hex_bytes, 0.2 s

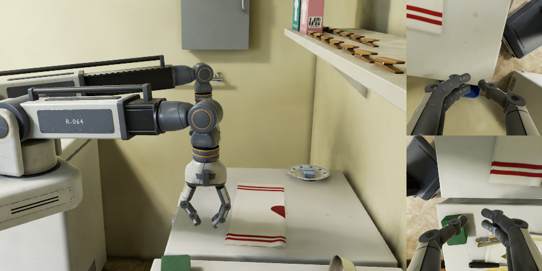R 4 471 912, 0 100 0, 100 0 -1, 24, tips 0 -20 145, 12 21 147, -12 20 147. L 6 460 1462, 4 100 1, -100 4 -2, 13, tips 0 15 145, 12 -14 146, -12 -14 146. Camera 575, 0 28 96, 100 1 0

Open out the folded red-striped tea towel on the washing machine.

8E18C08358057FC815DD280080E7F68007F37F68007F47F69566C38C98A6805853E5D800800800800800800800800800
